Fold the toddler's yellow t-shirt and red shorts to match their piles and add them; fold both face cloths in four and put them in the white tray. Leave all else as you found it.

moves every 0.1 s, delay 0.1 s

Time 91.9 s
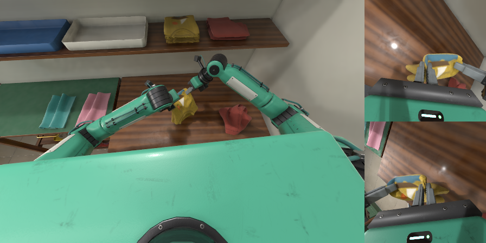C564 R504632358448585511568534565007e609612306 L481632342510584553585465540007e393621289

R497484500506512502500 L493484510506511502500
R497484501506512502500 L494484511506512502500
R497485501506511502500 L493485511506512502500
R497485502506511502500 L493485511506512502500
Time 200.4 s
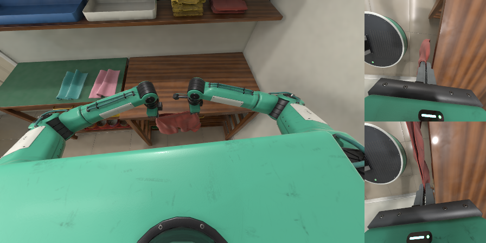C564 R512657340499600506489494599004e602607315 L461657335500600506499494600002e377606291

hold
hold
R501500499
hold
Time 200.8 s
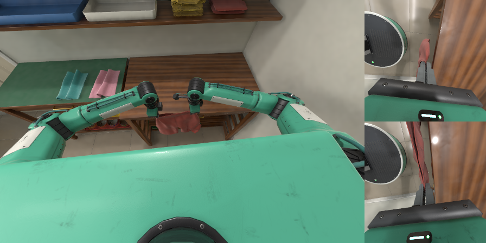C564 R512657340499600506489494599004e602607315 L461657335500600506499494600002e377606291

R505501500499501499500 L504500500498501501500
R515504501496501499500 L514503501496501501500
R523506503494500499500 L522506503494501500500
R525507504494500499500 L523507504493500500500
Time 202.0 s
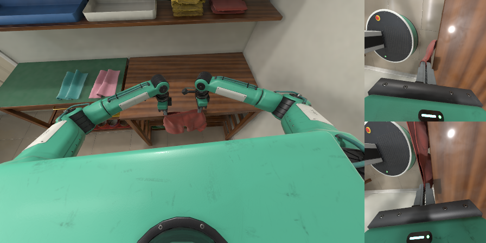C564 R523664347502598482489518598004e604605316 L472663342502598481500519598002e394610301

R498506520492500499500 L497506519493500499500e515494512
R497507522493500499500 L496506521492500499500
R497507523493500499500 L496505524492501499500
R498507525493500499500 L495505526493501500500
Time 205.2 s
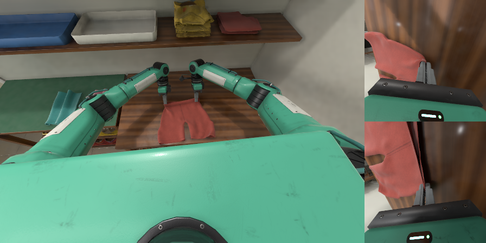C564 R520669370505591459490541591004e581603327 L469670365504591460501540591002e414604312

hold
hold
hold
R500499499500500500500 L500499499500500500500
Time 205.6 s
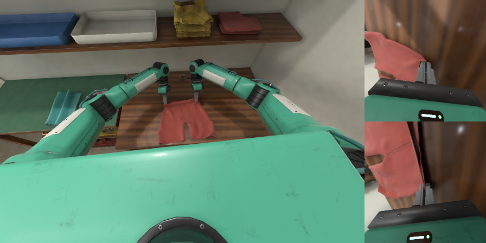C564 R520670370505591459490541591004e581603326 L469670365504591459501541591002e414604312

Re493510496 L500499499
Re490518491
Re488521489
Re487519490
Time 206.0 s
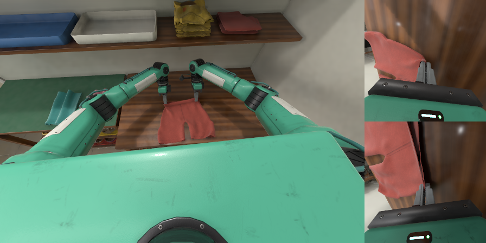C564 R520669370504591459490541591004e579609323 L470670365504591460500541591002e414604312

Re487517491
L499499499
hold
hold
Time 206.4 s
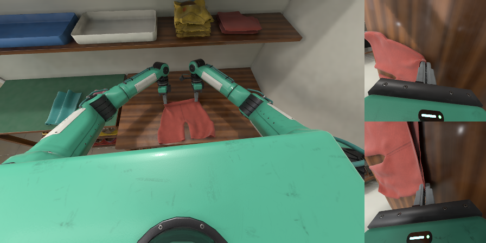C564 R520670370505591459490541591004e577613320 L469670365504591459500541591002e414604312

R500501502499500500500 L499502502499500500500
R500503505498500500500 L499504505497500500500
R499505507497500499500 L499505507496500500500
R499507508497500499500 L499505507497500500500
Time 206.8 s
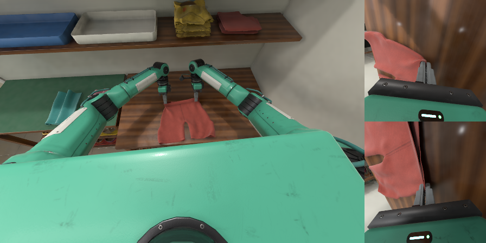C564 R520671372505590457490543590004e573612322 L469671367505590457500543590002e419603313

R499506508497500500500 L499505506497500499500
R499505508497500500500 L498505506497500499500
R499505507497500500500 L498505506497500500500
R500505506497500499500 L498504506497500500500
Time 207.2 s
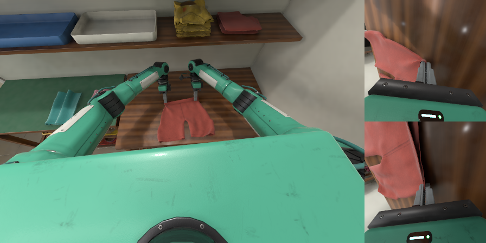C564 R520674376505587452490548587004e566610325 L469674370506587452500548588002e426602315

R501502503 L498502503
R500500500
hold
hold
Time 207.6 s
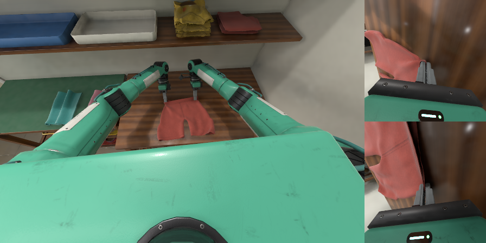C564 R519675377505587450491550586004e563608325 L469675372506587450500550587002e430600316

R501498500500500500505 L499499499500501500514
R501497500500500500510 L499498500500501500512
L500497499
R500497499 L500497498
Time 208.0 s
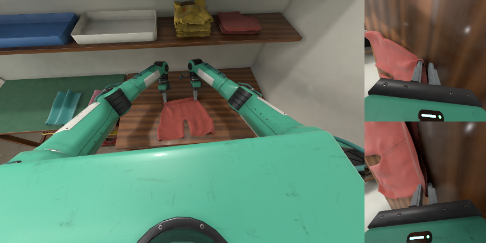C564 R520675378505587450491550586014e563608326 L468675372506587450501550587014e430600316

hold
hold
R500497499501500500500 L499497499501500500500
R499495501 L499495500
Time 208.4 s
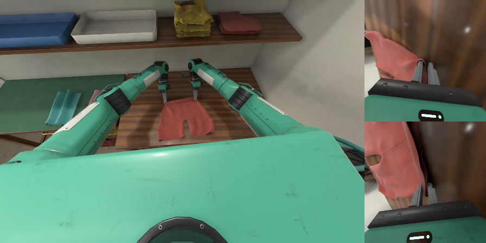C564 R520674378505587450491550586014e564608326 L468674372506587450501550587014e430600316

R499491503502500500500 L499491502502500500500
R498488505 L499488504
R500485507502500500500 L498484506502500500500
R499484507 L498483506
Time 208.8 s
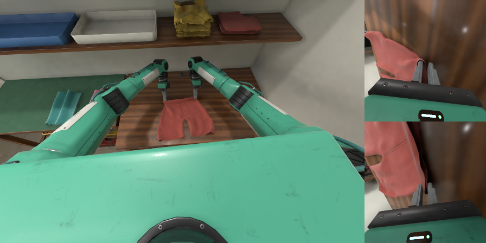C564 R519670380505588453491548587014e564606327 L468670374506588453501547588014e428598317

R500489504501500501500 L498488503
L499494500
hold
hold
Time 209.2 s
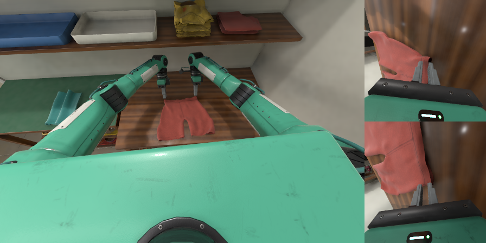C564 R519667382505588453490547588014e564605327 L468667376506588453501547588014e428597318

hold
hold
R499498498
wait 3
R510496487502508498504 L503498496504506499503
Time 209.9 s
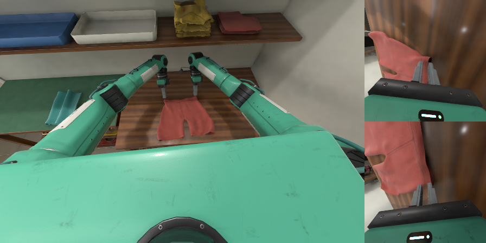C564 R519667382505588453490547588014e564605327 L468667376506588453501547588014e428597318

R520493475505515496507e549513485 L506496494506513499506
R527492469505519496500e561507483 L508495493507516498500
R525492470505519496503e555499485 L510494494507517498504
R522494471504519496500e548501481 L510496495507517498500
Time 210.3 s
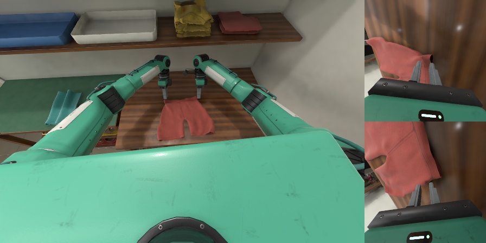C564 R528665371499592460515540591024e587609321 L470666374498592461521538590024e422598317

R519496471504519496503 L512497495507516497503
R518495472504519496500 L513497496507516497500
R516495472505519496503 L514497496507516498503e500497501
R513496474505519496500 L515497497507516498500
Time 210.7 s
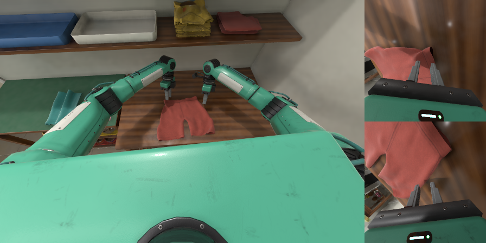C564 R535663361495594467538533587030e604611310 L476665373494595471541529586030e421598316

R511497474504519496500 L515497498507516498500
R507498475504518496500 L516498498506515498500
R505499475504517497504 L517498498505513498503
R504499476504516497500 L519499498505511498500
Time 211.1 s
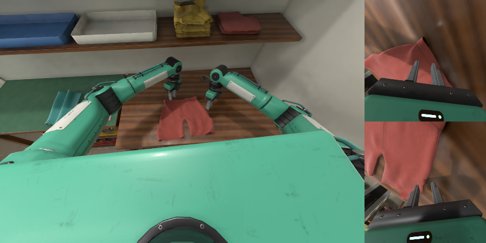C564 R540663349492597476564523573034e614613301 L484664372491598483562519576033e422598317

R505500477504516496500 L521499499505511498500
R504500478504516496500 L523499498505512498500
R504500478504516497503 L525499499505512498504
R504500478505516497500 L527499500505512498500e517496503
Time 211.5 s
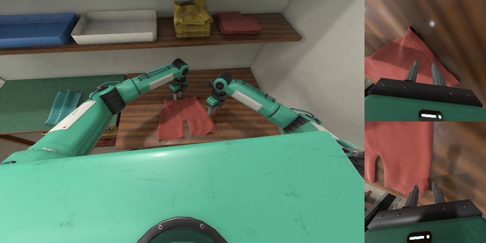C564 R542663340493598484581515557037e620614293 L493664372491599491575512565037e427598317

R504500479504516496500 L529500500505512498500
R503500480504516496500 L530500500506511498500
R502501481504516496504 L532500500506511498503
R503502481504516496500 L533500501505512498500
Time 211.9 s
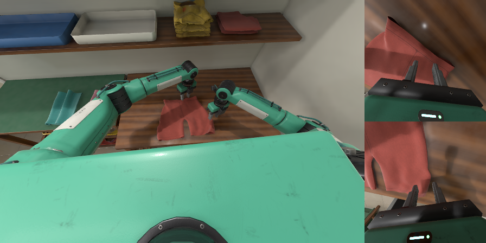C564 R544663332495600492593507536041e624615286 L507664373493600501585505552040e435597318

R503502482504516497500 L534500502505512499500
R502502482505516497500 L536499502505512498500
R502502483504515496500 L534499502505511498500e529494499
R501501489502509497500 L520499501
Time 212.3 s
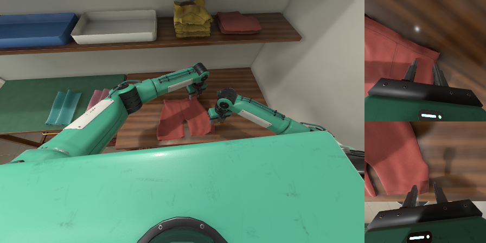C564 R545664326499600499599502516041e626617280 L520665374496600507592501538040e447596318

R499500496501503499504 L506499500502502499505
L499499500
L498499499500500500497
R500499499 L500498499500500500500
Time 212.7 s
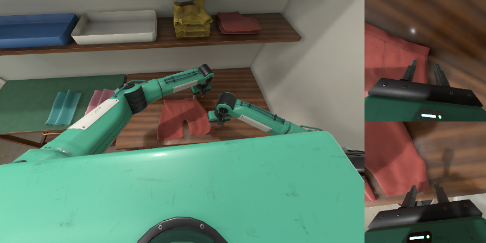C564 R545665324500600500599500511045e626618280 L523665374497599510594500535045e448595318

hold
hold
R499499499500500500503
hold
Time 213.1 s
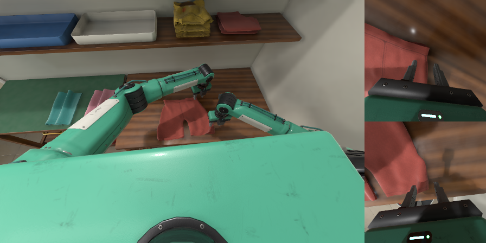C564 R545665324500600500599500511045e626617280 L523665374497599510594500535042e448595318

R499499499500500500494
hold
R499503498500500500497 L498503499499499500503
R499510497500501502500 L497510501497498501500
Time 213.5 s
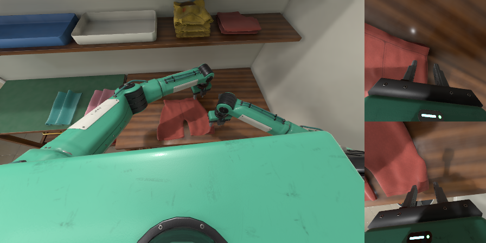C564 R545665324500600500599500511041e626618279 L523665374497599510594500535043e449596318

R498515496500502503500 L496514502495497501494
R499515497500502503500 L496515502494497501500
R499513497500501503497 L496513501495497501500
R499511498500501503500 L497511501495497501500
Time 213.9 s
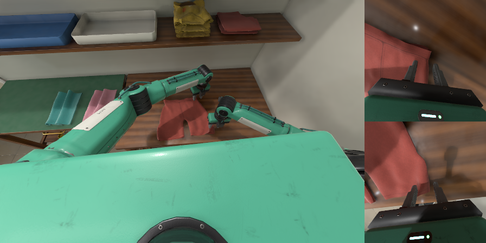C564 R545672323496600499600505509038e627619276 L522672376495600501592505539039e455597316

R499510498500502502500 L498509501496497501500
R499509498500501501500 L499508500
R499507499 L499507499500500500503
R499505500 L499505498
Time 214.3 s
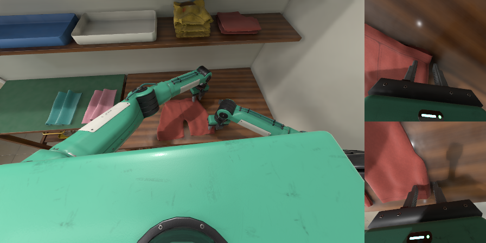C564 R544676323494600499600507507038e627619274 L522676376494600497591507541039e461597315

R498503499 L498503498500500500496
R498501499 L497501498
R497500499500500500494 L496500498500500500491
R496500499 L495500498
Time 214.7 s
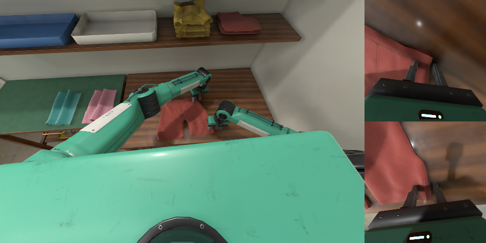C564 R544677323494600500600506507032e626620274 L521677376494600497591507541033e460598315

R495500499500500500495 L496500498500500500494
R494500499 L496500497
R495500499500500501494 L496500497500500500495
R496500499 L496500497
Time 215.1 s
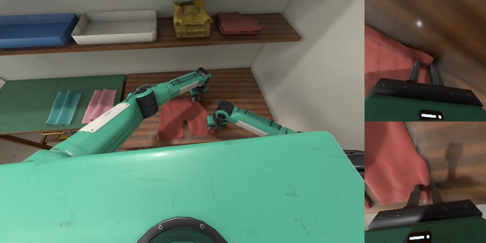C564 R543677323494600499600507507021e625621275 L520677376494600497591507541022e458598315

R497500499500500500495 L496500498500500500494
R497500499 L496500498
R497500499500500500494 L496500498500500500495
R496500499 L496500497
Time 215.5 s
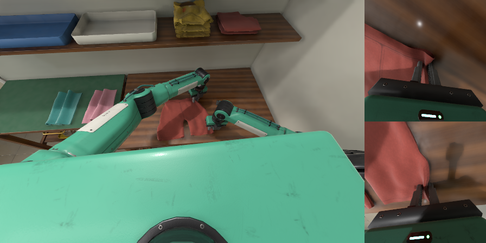C564 R541677323493600499599507507010e625621275 L519677375494600497591507541011e457599315

R496500499500500499497 L496501497500500500496
R496500499 L496500498
L497500498
hold
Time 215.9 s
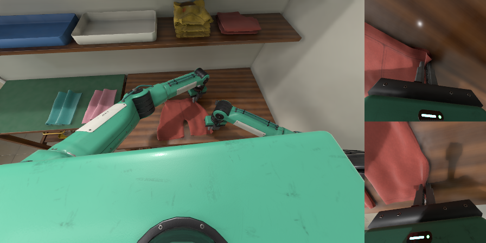C564 R540677323494600499600506507005e624622276 L518677375494600497591507541006e455599315

hold
R499501499500500500495 L498501499500500500495
hold
hold
